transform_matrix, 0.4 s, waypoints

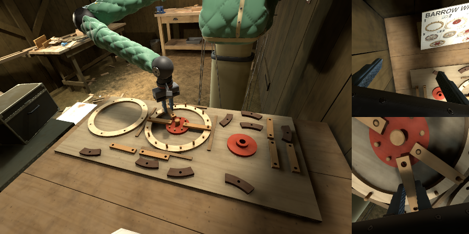R 550 -182 55, 0 0 -100, 78 -63 0, 21. L 947 374 431, 20 2 -98, -24 -97 -7, 110. Camera 1092 141 531, -68 -36 -64, -40 91 -9
right matrix: 0.627 0.779 0.001 0.550 0.779 -0.627 -0.001 -0.182 -0.001 0.001 -1.000 0.055; gripper: 0.021
left matrix: 0.951 -0.236 0.202 0.947 -0.246 -0.969 0.023 0.374 0.190 -0.071 -0.979 0.431; gripper: 0.110

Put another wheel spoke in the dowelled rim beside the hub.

right matrix: 0.627 0.779 0.001 0.550 0.779 -0.627 -0.002 -0.181 -0.001 0.002 -1.000 0.046; gripper: 0.000
left matrix: 0.951 -0.236 0.202 0.947 -0.245 -0.969 0.023 0.375 0.190 -0.071 -0.979 0.432
